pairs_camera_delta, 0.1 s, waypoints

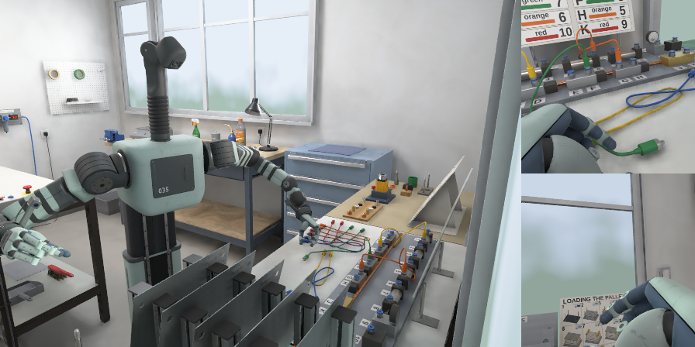R -377 149 680, 92 39 11, 21 -23 -95, 17, tips 13 19 105, 13 60 105, 5 37 62, -8 34 55. L 174 261 1358, -33 86 -39, -86 -9 51, 17, tips 13 -19 105, 12 -60 105, 5 -37 63, -9 -34 56. Base. Camera 632, -1 -97 -25

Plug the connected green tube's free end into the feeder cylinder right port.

R: position x=+0 y=+1 z=-1 rotation rx=+0.0 ry=-0.2 rz=+0.2 grip=-1 thumb thumb_x=-1 thumb_y=+1 thumb_z=-1 index index_x=+0 index_y=+0 index_z=+0 middle middle_x=+0 middle_y=-1 middle_z=+0 ring ring_x=+0 ring_y=+0 ring_z=-1 | L: position x=+2 y=+1 z=-9 rotation rx=+0.0 ry=-0.7 rz=-0.2 grip=+1 thumb thumb_x=+0 thumb_y=+0 thumb_z=+0 index index_x=+0 index_y=+0 index_z=+0 middle middle_x=+0 middle_y=+0 middle_z=+0 ring ring_x=+0 ring_y=+1 ring_z=+0 | base forward=+0 left=+0 turn_left=+0.0
